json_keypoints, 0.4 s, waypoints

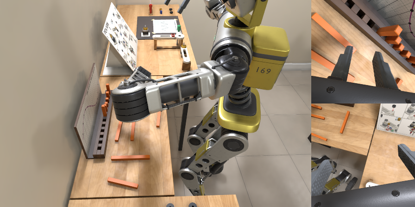R 335 -279 377, 41 41 -82, 71 -70 0, 110. L 441 183 96, 47 8 -88, 66 -70 29, 34. Base. Camera 101 781 769, 21 -69 -69, -96 -29 0
{"right": {"points": [286.1, -327.8, 475.2, 288.8, -233.4, 376.7, 381.1, -324.9, 377.3]}, "left": {"points": [383.6, 173.6, 201.6, 458.3, 164.6, 104.2, 422.8, 202.2, 88.5]}, "base": [0.0, 0.0, 0.000]}

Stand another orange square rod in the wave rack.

{"left": {"points": [389.1, 221.0, 207.8, 448.5, 191.9, 104.1, 402.4, 213.2, 85.7]}}
